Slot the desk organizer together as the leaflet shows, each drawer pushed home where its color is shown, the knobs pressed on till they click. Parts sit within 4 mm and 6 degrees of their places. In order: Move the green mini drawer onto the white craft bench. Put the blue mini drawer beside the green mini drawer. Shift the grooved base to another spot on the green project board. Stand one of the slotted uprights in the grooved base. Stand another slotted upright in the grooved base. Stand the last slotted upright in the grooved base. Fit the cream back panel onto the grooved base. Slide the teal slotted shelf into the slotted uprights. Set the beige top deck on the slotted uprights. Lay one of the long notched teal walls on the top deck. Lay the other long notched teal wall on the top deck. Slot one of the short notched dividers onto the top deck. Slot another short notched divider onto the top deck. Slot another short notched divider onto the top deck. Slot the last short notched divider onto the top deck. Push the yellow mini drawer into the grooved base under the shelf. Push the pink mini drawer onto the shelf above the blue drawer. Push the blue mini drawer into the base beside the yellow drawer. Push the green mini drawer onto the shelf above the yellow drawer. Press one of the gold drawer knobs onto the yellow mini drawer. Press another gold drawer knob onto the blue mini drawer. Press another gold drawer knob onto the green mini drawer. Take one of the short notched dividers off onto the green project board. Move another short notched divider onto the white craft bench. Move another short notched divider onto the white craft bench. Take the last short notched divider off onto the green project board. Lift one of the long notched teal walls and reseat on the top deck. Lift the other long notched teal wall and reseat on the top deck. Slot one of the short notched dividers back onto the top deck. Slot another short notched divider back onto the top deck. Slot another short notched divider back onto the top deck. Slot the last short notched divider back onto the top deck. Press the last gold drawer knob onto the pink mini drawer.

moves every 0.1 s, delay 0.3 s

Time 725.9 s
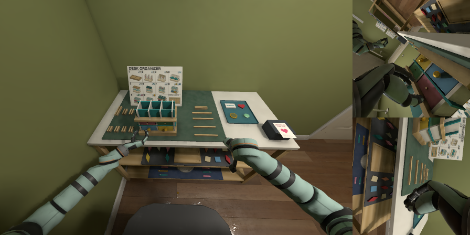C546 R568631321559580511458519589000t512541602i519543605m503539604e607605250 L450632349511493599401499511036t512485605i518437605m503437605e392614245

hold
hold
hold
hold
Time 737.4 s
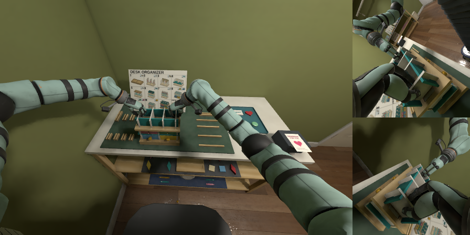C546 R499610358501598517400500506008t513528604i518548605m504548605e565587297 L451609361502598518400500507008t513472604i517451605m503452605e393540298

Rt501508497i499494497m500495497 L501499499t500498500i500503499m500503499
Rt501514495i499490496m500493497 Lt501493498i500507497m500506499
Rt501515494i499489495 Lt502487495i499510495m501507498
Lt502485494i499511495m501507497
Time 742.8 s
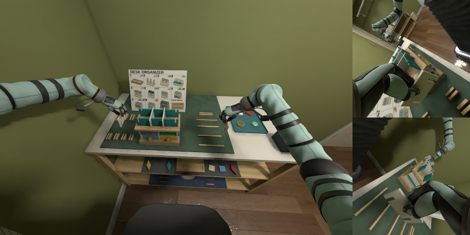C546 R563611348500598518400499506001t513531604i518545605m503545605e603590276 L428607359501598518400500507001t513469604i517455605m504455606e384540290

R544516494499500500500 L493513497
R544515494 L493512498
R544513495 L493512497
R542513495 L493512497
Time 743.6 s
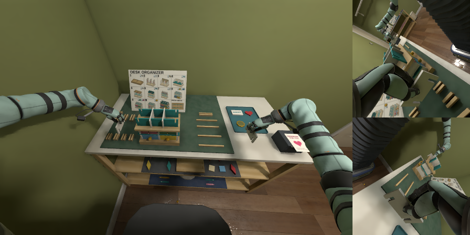C546 R602626343499599517400498506001t513531604i518545605m503545605e611590266 L421620358501598518400500507001t513469604i517455605m504455606e383546290

R507515498 L496516499
R504515498 L497516499
R502516499 L497516499
R502516499 L497515499
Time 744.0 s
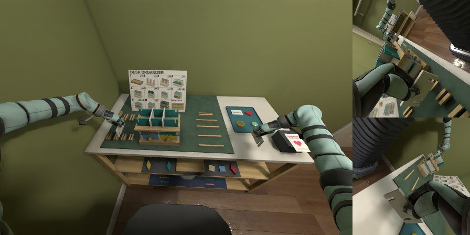C546 R611634341499599517400498506001t513531604i518545605m503545605e611589268 L419628358501598517400500507001t513469604i517455605m504455606e384551291

R502515498 L497515499
R502513499 L497513499
R502511500 L497510499
R502506499 L499507499
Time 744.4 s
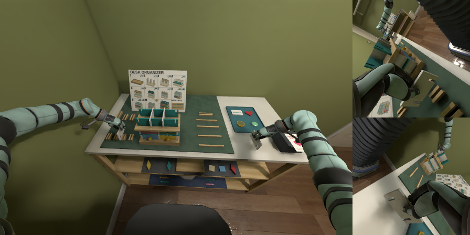C546 R613641341500599517400499506001t513531604i518545605m503545605e608591269 L418635358501598517400500507001t513469604i517455605m504455606e385556292

R501503498 L499504500
R500501498
L500499498
hold
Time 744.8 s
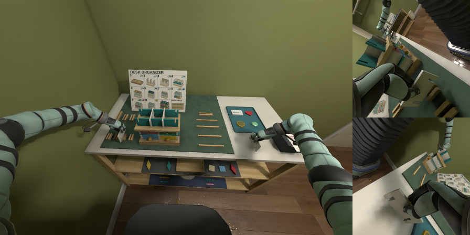C546 R614646341500599517400499506001t513531604i518545605m503545605e607591271 L417640358501598517400500507001t513469604i517455605m504455606e387560292

L500498499
hold
hold
R499498499
R498498499
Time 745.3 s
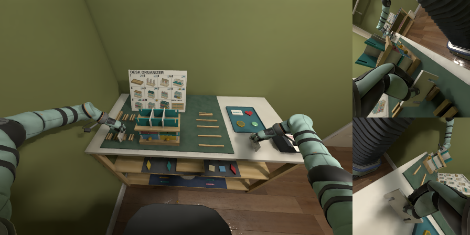C546 R614647341500599517400499506001t513531604i518545605m503545605e606591271 L417640358501598518400500507001t513469604i517455605m504455606e387560293

L499499499
hold
hold
Rt502515493i499491496
R500499499501500501500 L500499498501501499500
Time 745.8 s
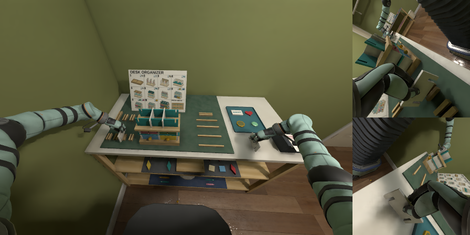C546 R614647341500599517400499506001t513531604i518545605m503545605e606591271 L416641358501598518400500507001t513469604i517455605m504455606e387560293

L500500498502503498500
R501500498502500502500 L499500497503504497500
R501501497502500502500 L499501497503504496500
R500500497502500501500 L499501497502503497500
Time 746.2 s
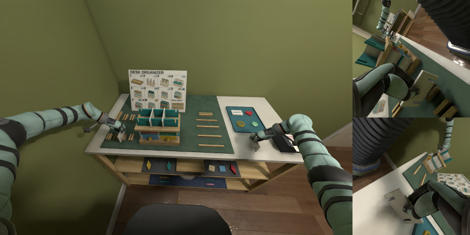C546 R614647341499598517400498506001t513531604i518545605m503545605e606591271 L416641358502598518400500508001t513469604i517455605m504455606e387561293

R500499498 Lt502485494i500509496
Rt501514495i499490496
hold
hold
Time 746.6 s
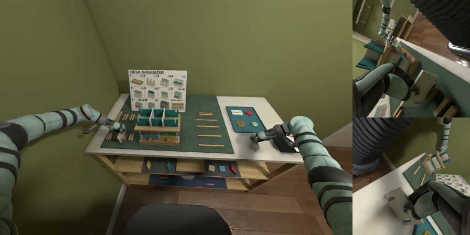C546 R614648341497598520400496506001t513532603i518545605m503545605e606592271 L416642358507597521401505513001t513469604i517455605m504455606e386563292

R500498499500500501500
R500498499500500503500 L501500499
R500499499500500504500 L501501499
R500499499500500504500 L500502499
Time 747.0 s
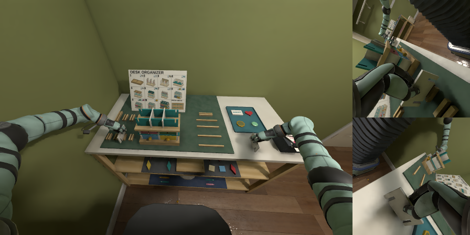C546 R614648341497598520400496506001t513532603i517545605m503545605e606592271 L416642358508597521401505514001t514468604i518455605m504455606e386563292

R501498499500500503500 L500501499
R501498499499500503500 L500501498
R500498499500500503500 L500501498
L500501499
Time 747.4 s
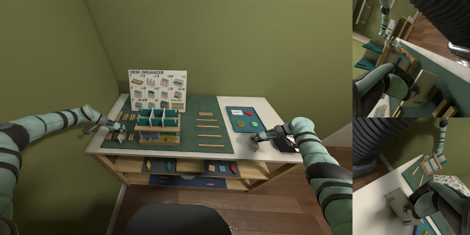C546 R614648341492598520401490506001t513532603i517545605m503545605e605590274 L416643358508597521401505514001t514468604i518455605m504455606e387564292

R499499498 L500501499
L500501498
R499499498 L501501499
R499499498 L501501499
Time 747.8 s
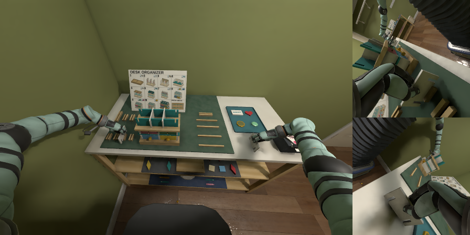C546 R614648341488597520401487506001t513532603i517545605m503545605e604587277 L417644358508597521401505514001t514468604i518455605m504455606e387565292

R499499498 L500501499
L500501499
R499499498 L500501499
hold
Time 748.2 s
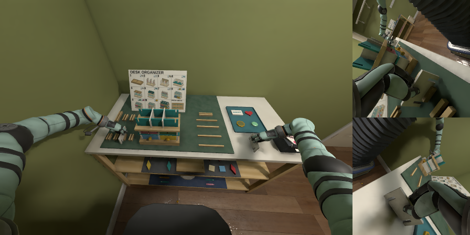C546 R614648341488597520401487506001t513532603i517545605m503545605e604587277 L417645358508597521401505514001t514468604i518455605m504455606e388565292

R499499499 L500499498
R499499499 L500500498
L500500499
R499498498t500514495 L500498499
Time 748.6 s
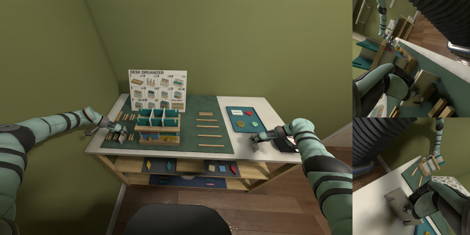C546 R614649341488597520401487506001t513532603i517545605m503545605e604587277 L417646358508597521401505514001t514468604i518455605m504455606e388566293

hold
hold
L500499499
hold
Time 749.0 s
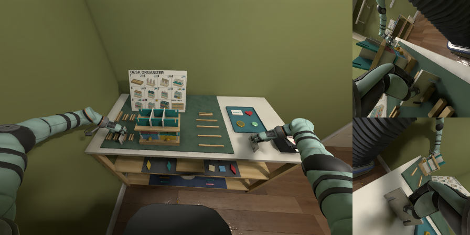C546 R614649341488597520401487506001t513532603i517545605m503545605e604587278 L417646358508597521401505514001t514468604i518455605m504455606e388566293

hold
hold
hold
hold
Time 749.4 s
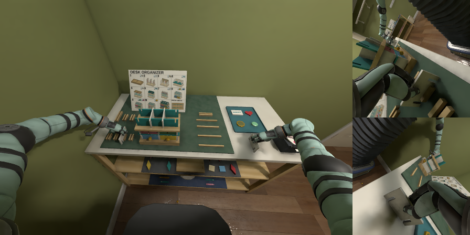C546 R614649341488597520401487506001t512532604i517545605m503545605e604587278 L417646358508597521401505514001t514468604i518455605m504455606e388566293

R500499499
hold
R499499498
hold
R500500498
R499498498 L500498499
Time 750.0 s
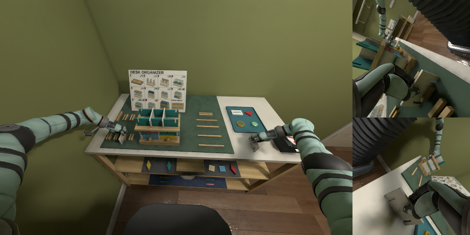C546 R614649342488597520401487506001t512532604i517545605m503545605e603586279 L417646358508597521401505514001t514468604i518455605m504455606e388566293

hold
hold
hold
hold
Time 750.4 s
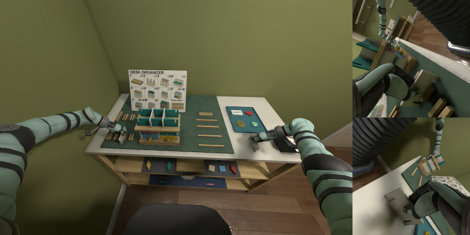C546 R614649341488597520401487506001t512532604i517545605m503545605e604587278 L417646358508597521401505514001t514468604i518455605m504455606e388566293

hold
Rt500509497i500494498m501497499 Lt501491497i499505498m500504498
Rt500501500i500499500m500499500 Lt500499500i500501500m500501500
Rt500499500i500501500m500501500 Lt500501500i500499500m500499500
Rt500499500i500501500m500501500 Lt500501500i500499500m500498500
Rt500498499i500502499m500502499 Lt500502500i500498500m500498500
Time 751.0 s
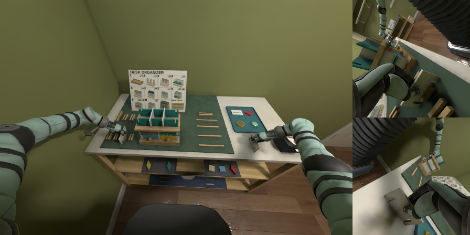C546 R614649341488597520401487506002t512531604i517546605m503545606e604587278 L417646358508597521401505514001t514469604i518454605m504455606e388566293

Rt500499500 Lm500498500
Rt500499500i500501500
Ri500502500m500502500 Li500498500m500497500
Rt500496500i500505500m500506500 Lt499503500i500496500m500495499
Rt501497500 Li500495500m500495499
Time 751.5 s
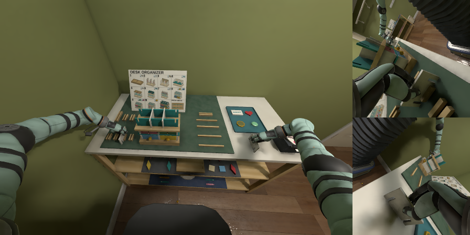C546 R614649341488597520401487506006t512529604i517548605m503547605e604587278 L416646358508597521401505514006t514471604i518452606m504452606e388566292

Ri501504500
hold
Rt500495500i501505500m500505500 Lt500504500i500496500m500497500
Lt500505500i499495500m500495500
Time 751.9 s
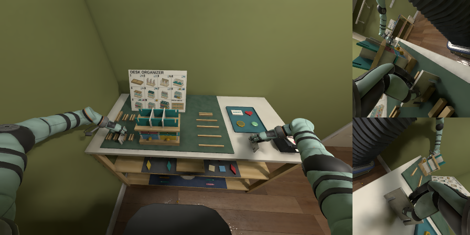C546 R614649341488597520401487506013t512526604i517552605m503552605e604587278 L416646358508597521401505514013t513473604i518448606m504448605e388566292

hold
Li500498500
hold
hold
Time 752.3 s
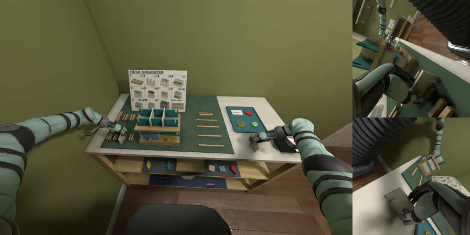C546 R614649341488597520401487506022t513523604i518556605m503557605e604587278 L416646358508597521401505514020t513477604i518444606m504444605e388566292

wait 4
L500499498
R499498497
hold
hold
R499495498 L501495499
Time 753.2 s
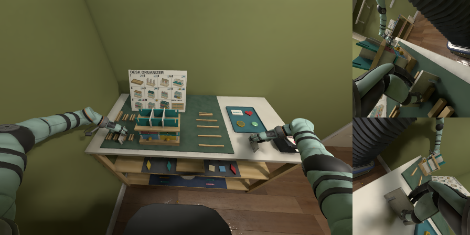C546 R614649341488597520401487506024t512521604i518558605m503558605e604587278 L416646358508597521401505514024t513479604i518442606m504442605e388566292

R499491499 L501492499
R498486499 L501487498
R496481499 L500482498
R489477499 L501478499
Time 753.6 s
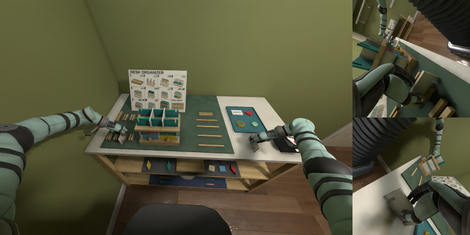C546 R614648341488597520401487506024t512521604i518558605m503558605e604588276 L417645358508597521401505514024t513479604i518442606m504442605e388566292

R481474501500500499500 L502476499
R471472504 L502476499
R463472506499500499500 L502477500499499501500
R458471507499500499500 L503478501
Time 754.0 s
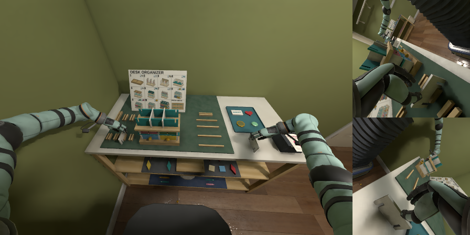C546 R611640342489597520401488506024t512521604i518558605m503558605e607591271 L417638358507597522401505513025t513479604i518442606m504442605e385561291

R456471507500500499500 L503479500
R456473507500500499500 L505480500499499500500
R456475508 L506480501
R454478507500500500500 L507481500
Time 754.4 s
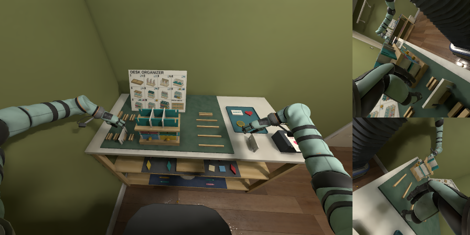C546 R595628345492598519401491506024t512521604i518558605m503558605e608593267 L418628358506598521401504513025t513479604i518442606m504442605e383554290

R452482506500500499500 L508482500500500501500
R452483505500500499500 L508483500499499501500
R451483503 L508483500
R451483502500500499500e481500518 L508483500
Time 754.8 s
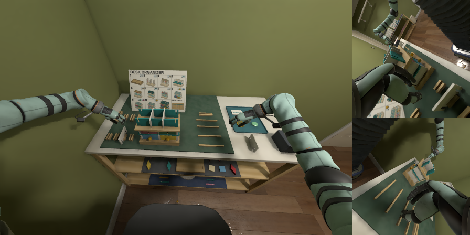C546 R575618349494598519400493506024t512521604i518558605m503558605e605593271 L421620358506598520401503511025t513479604i518442606m504442605e383550290

R452483502e478499519 L508483500500499501500
R452484503500499499500e478496520 L508484500
R452484503e476493521 L509484499499499501500
R452483503500500499500e474492522 L509484499
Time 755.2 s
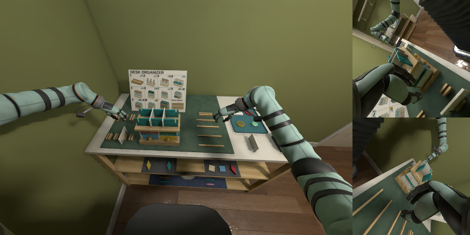C546 R553611351497598518400496507024t512521604i518558605m503558605e599592278 L424613359504598519401502510025t513479604i518442606m504442605e383545289

R452482504e472490522 L509483500
R451483504500500499500e469489522 L509484500499499500500
R450483504e466488521 L510484500
R450487503 L513485499500500501500
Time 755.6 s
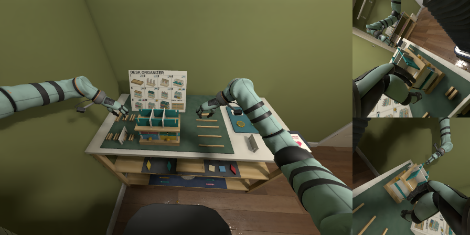C546 R532605353499598517400498506024t512521604i518558605m503558605e589590287 L428607359503598518400501509025t513479604i518442606m504442605e384541290

R450491502500500500500 L516486499500500501500
R451494502 L520488499
R453497503 L523490500
R458501503 L524493500
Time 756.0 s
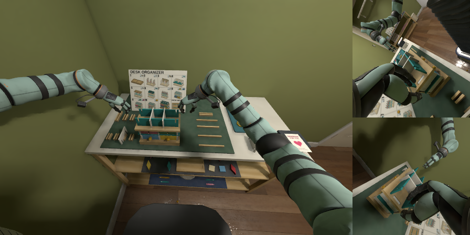C546 R510599356500599517400499506024t512521604i518558605m503558605e576585296 L433601359501598518400500508025t513479604i518442606m504442605e385538290

R465505502501500500500 L523494500
R475508501e482493503 L521496500
R484510501e489495501 L518498499
R492510501 L515499499
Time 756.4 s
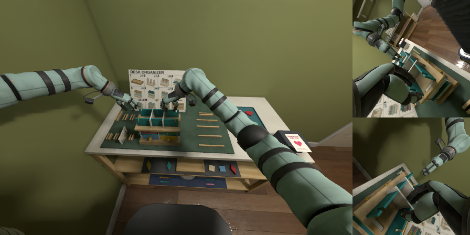C546 R490599358501599516400500506024t512521604i518558605m503558605e560580301 L443598360501598517400500508025t513479604i518442606m504442605e388536292

R496508500 L512499499
R499506500 L508499499
R500504499 L505499499
L503499499
